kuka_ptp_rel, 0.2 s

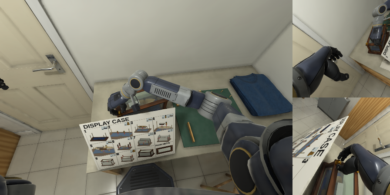R joints 16 52 -78 81 72 -63 -38, 424 84 982, 0 0 -100, -3 100 0, 17, tips 15 31 124, 24 63 125, 6 63 125, -10 40 66, -21 39 60. L joints 94 67 -45 102 99 -94 -28, 378 413 1259, 18 -11 -98, -85 49 -21, 66, tips 15 -6 125, 21 -87 125, 4 -87 125, -12 -88 122, -27 -89 109. Torso joints 728. Base. Head -9 56. Camera 104 -8 1577, 54 -8 -84, -15 -99 0

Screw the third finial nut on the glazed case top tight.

R: PTP_REL {A1 -0.01, A2 -0.02, A3 -0.01, A4 -0.14, A5 0.13, A6 -0.03, A7 -0.45}
R: GRIP(9.6)
R: SET_thumb({thumb_x -0.6, thumb_y 1.9, thumb_z 0.0})
R: SET_index({index_x 0.1, index_y -2.7, index_z 0.0})
R: SET_middle({middle_x 0.0, middle_y -2.0, middle_z 0.0})
L: PTP_REL {A1 -0.04, A2 0.01, A3 -0.02, A4 0.02, A5 -0.03, A6 0.03, A7 0.05}
